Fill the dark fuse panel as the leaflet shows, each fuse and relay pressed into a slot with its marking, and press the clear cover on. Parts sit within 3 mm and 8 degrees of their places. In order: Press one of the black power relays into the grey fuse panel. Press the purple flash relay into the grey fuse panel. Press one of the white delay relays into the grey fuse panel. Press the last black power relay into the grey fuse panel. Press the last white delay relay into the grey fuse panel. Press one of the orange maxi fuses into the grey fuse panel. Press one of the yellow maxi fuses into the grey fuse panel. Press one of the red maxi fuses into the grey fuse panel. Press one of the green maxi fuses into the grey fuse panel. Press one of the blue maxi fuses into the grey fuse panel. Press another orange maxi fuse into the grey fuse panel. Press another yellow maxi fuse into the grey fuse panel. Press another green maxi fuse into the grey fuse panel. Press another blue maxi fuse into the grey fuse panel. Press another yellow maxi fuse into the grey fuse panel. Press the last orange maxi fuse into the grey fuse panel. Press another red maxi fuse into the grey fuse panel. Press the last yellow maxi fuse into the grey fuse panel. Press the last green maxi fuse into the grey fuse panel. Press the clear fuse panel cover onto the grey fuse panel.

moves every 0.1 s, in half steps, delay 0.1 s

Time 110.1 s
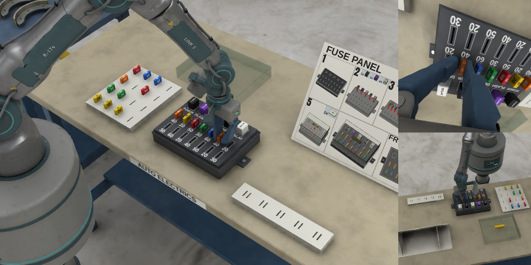C544 R491791544497600503424496565016e438651526

R497480503
R496466501
R493458501
R478460509
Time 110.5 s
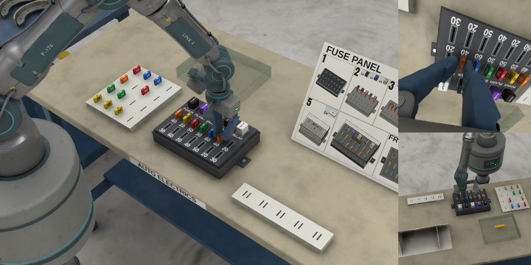C544 R490785545497600503424496565016e435647525

R458468522
R429482538
R410492547
R401496552499500499500
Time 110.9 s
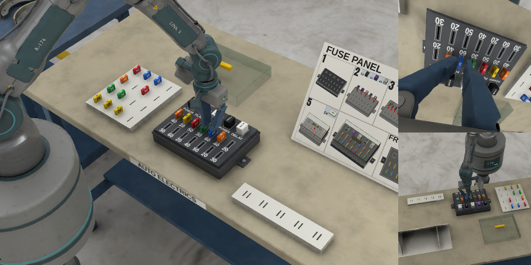C544 R478781552497600503424496565016e427641529

R401496555499500499503
R401496554
R402498553500500500500
R401498551500500500500
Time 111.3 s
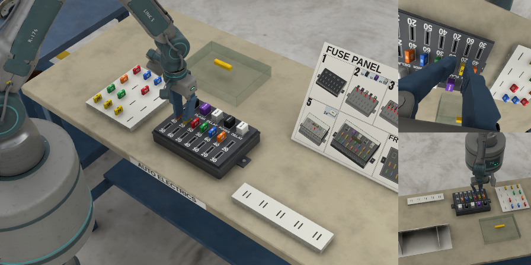C544 R458781563499600502425498566019e417635537

R399498552
R400496554500500500500
R400496553499500499500
R400498553
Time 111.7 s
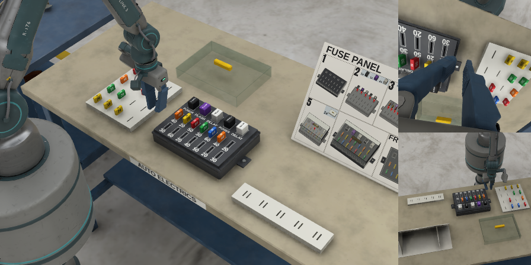C544 R437781574500600501425499566019e406632545

R401498554
R401500554500500500500
R405506553
R420526542
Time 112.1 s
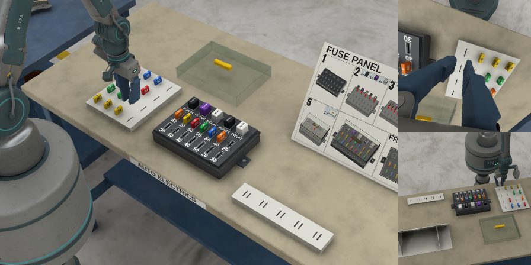C544 R417782585501600500424501566019e395631553

R442546531
R467548517
R485538507
R497520500
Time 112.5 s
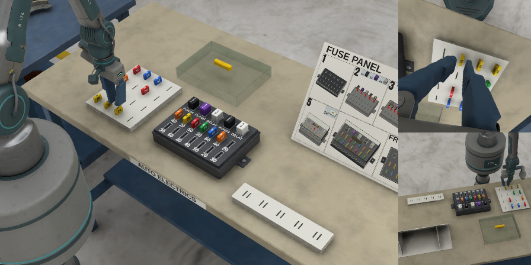C544 R409791590500600500425500566019e394637562

R499506498
hold
hold
hold
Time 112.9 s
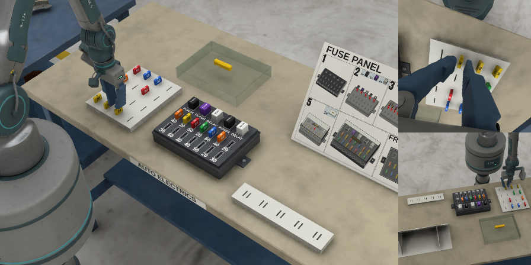C544 R408792590500600500424500566019e394638563

hold
R500498497
R502498496
hold
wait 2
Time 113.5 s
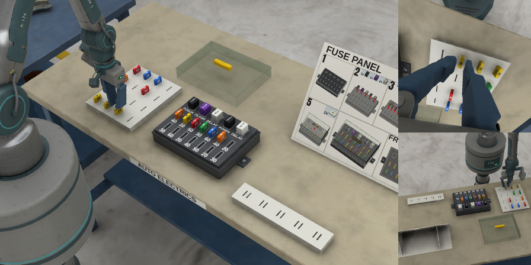C544 R409792590500600500424500566019e394638563

R502508499
R503518497
R503526497
R502528499
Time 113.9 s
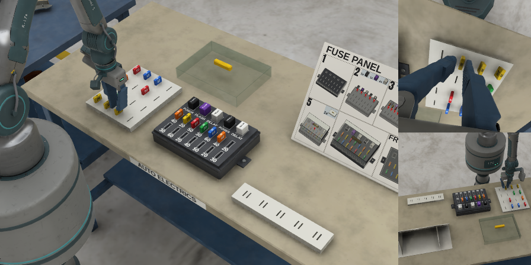C544 R410796590500600500424500566019e396641565

R500524497
R502516496
R500506497
hold
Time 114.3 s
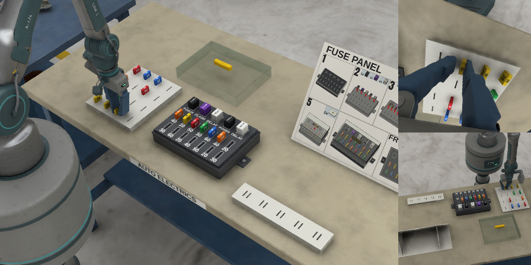C544 R410800589500600500424500566019e398644568

hold
R499498498500500500481
hold
hold
R500498497
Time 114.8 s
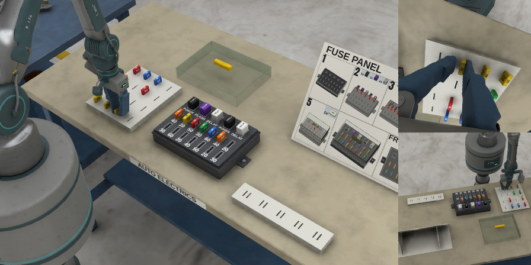C544 R410800590500600500424500566009e398644568

hold
hold
R499494498
R499478498
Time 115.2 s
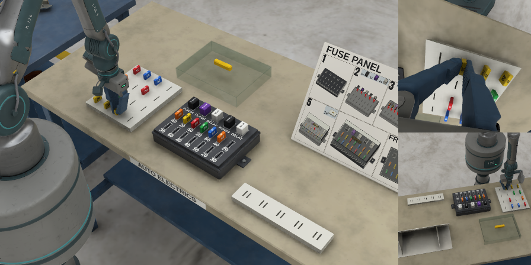C544 R410800589500600500424500566008e398644568

R500456497
R508428493
R519412486
R543418473
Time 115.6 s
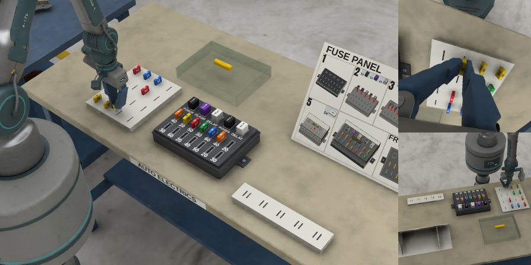C544 R411789589500600501424500565008e394634558

R565438459
R584466451
R593486445500500500500
R595496444500500500500
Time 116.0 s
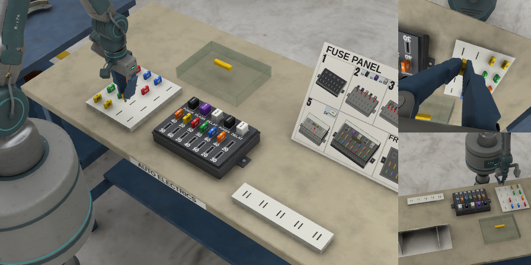C544 R425778581499600501424499565008e400629546

R593498442500500500500
R593500442500500500500
R594500443500500500500
R595500445500500500500
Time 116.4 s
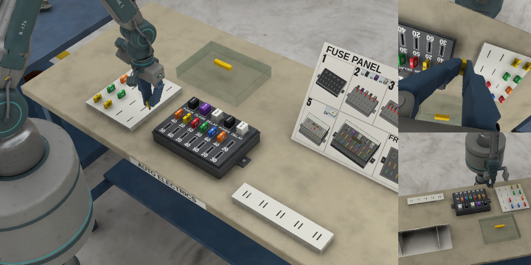C544 R445778569498600502424497565008e410632538

R592500444500500500500
R592500444
R592498444500500500500
R593498445
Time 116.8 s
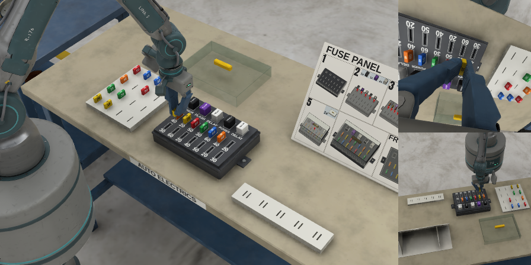C544 R464778558497600503424496565008e420636531

R593500445
R593500445
R590500445
R582508450
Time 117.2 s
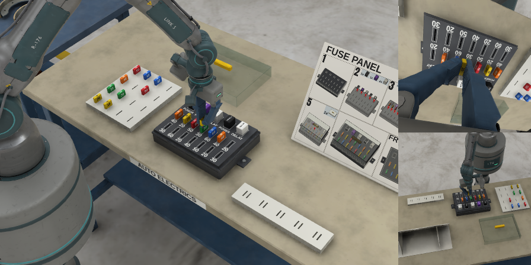C544 R484778547497600503424495565008e430642524

R567518458
R541526473
R519526488
R503516497
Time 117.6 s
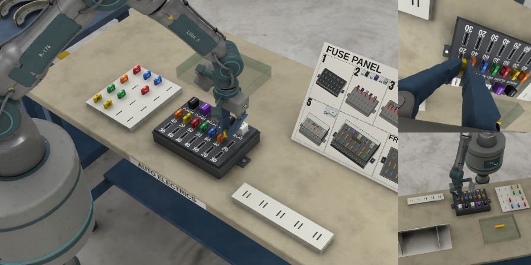C544 R497783539497600503424496565008e437649522

R499504499501500499500
hold
hold
hold
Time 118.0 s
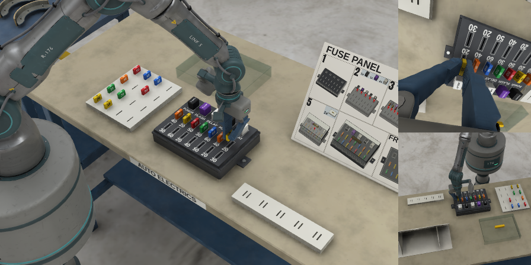C544 R497784539497600503424496565008e438649521

hold
R496498501
hold
R496496501
hold
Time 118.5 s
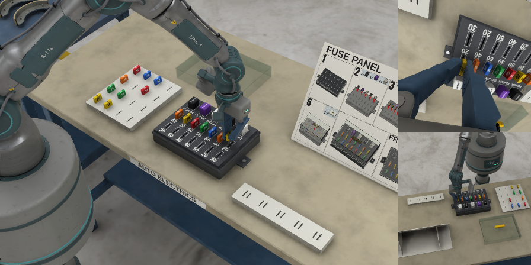C544 R497784539497600503424496565008e438649522

hold
hold
R497506497
R497514497
R497516497
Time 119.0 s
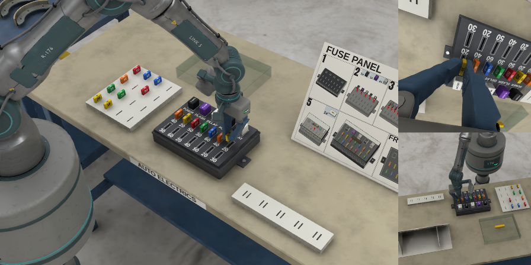C544 R497786539497600503424496565008e438650522

R497512500
R497512500
R497514500
R497516500
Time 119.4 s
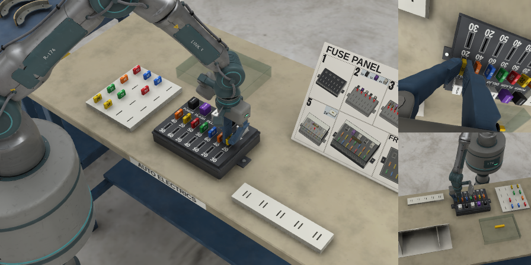C544 R497789539497600503424496565008e440652522

R497518500
R497520500
R496522498
R496516498
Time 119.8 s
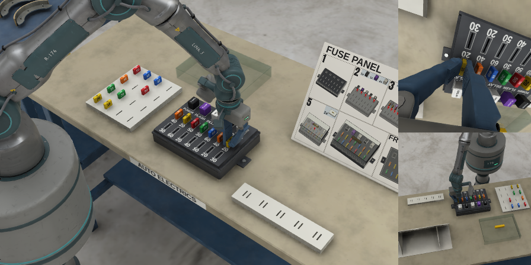C544 R497791539498600503424496565007e441654522

R496514498
R494506500
R494498500
R494496500
hold
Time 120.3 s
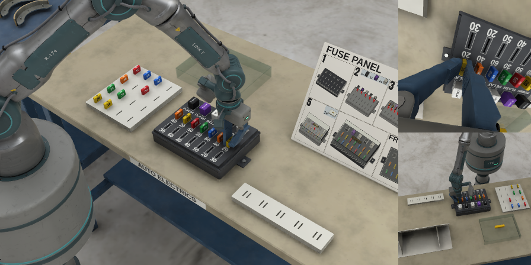C544 R497791539497600503424496565007e440653522

hold
R496496498500500500514
R496496498500500500508
hold
R497496500
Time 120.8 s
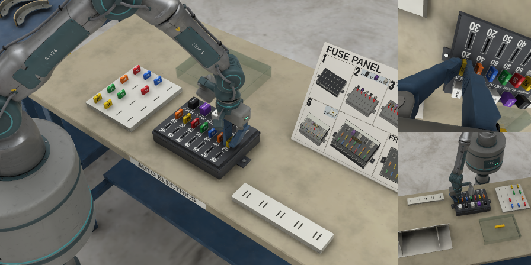C544 R497791539498600503424496565018e440653522

R497494500
R497486500
R496474501
R496462501
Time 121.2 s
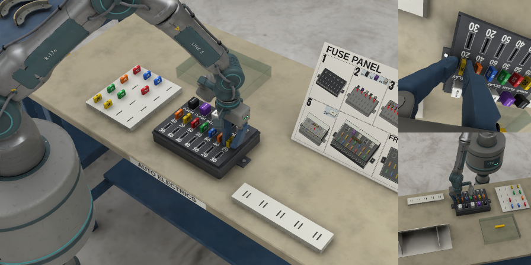C544 R497789539497600503424496565016e439651522

R487458509
R469462523
R446474541
R424486559
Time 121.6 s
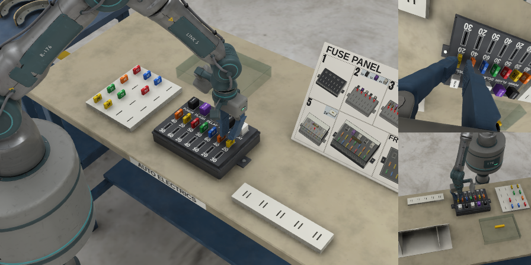C544 R493782543498600503424496565016e433645524

R409494569
R404498573
R407496573500500500503
R409496572
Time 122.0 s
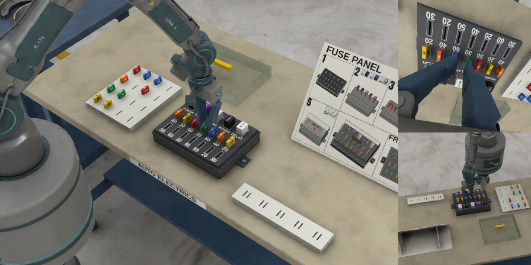C544 R475782557498600502424497565016e424640533

R406496572500500500500
R406498571499500499500
R407498573
R406498572
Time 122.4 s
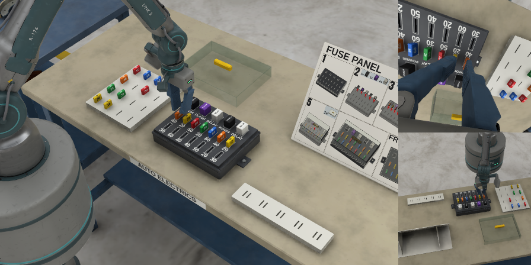C544 R456781572499600501424499566019e414636543

R407496573500500500500
R406498572
R407498573
R407498573500500500500
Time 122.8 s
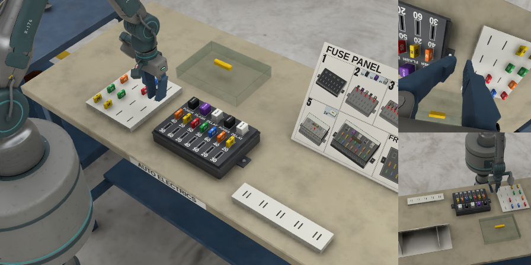C544 R437781587500600500425500566018e403635553

R407498573
R407502573
R417514566
R431536554
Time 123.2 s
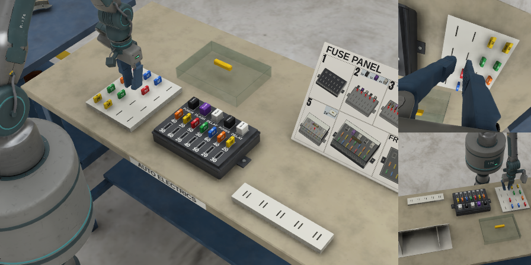C544 R418782602500600500425500566018e393636562

R453548538
R476546518
R493530504
hold
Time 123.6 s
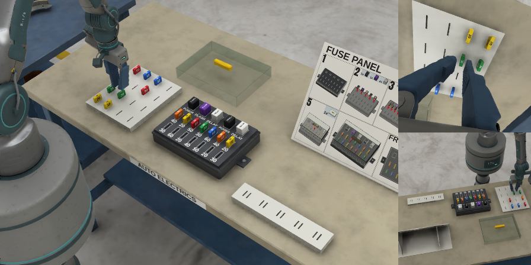C544 R409791609500600500425500566018e391643570

R502502499502500499500
R502498499
hold
hold
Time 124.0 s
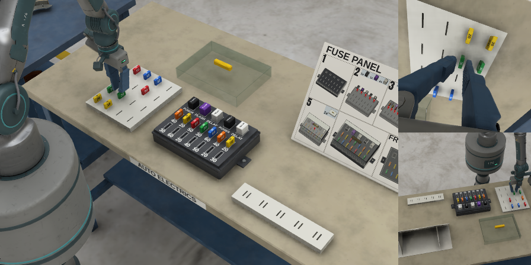C544 R409792609500600500425500566019e391643570

hold
hold
R502498496
hold
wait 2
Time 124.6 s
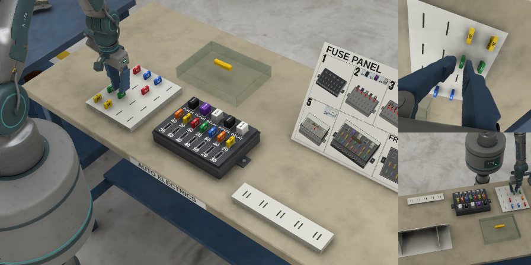C544 R410792609500600500425500566019e392643570

R499506498
R500518500500498500500
R500528500
R500530497
R502524496
